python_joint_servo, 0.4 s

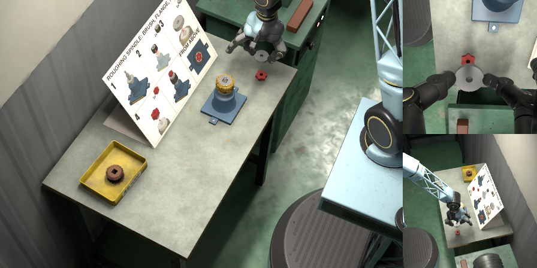R joints 34 18 12 128 -7 34 -14, 511 -192 139, 0 0 -100, 100 -5 0, 40, tips 0 -34 175, 30 97 176, 0 30 177, -30 95 176. Torso joints 471. Camera 135 1018 1656, 23 -48 -85, -90 -43 0
arm.servo_j([0.589, 0.317, 0.211, 2.234, -0.119, 0.596, -0.239])
arm.gripper.move(0.040)
arm.move_thumb(0.000, -0.034, 0.175)
arm.move_index(0.030, 0.097, 0.176)
arm.move_middle(0.000, 0.030, 0.177)
arm.move_ring(-0.030, 0.095, 0.176)
torso.move(0.471)

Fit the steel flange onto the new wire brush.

arm.servo_j([0.534, 0.265, 0.235, 2.201, -0.097, 0.685, -0.179])
arm.gripper.move(0.025)
arm.move_thumb(0.000, -0.017, 0.171)
arm.move_middle(0.000, 0.004, 0.169)
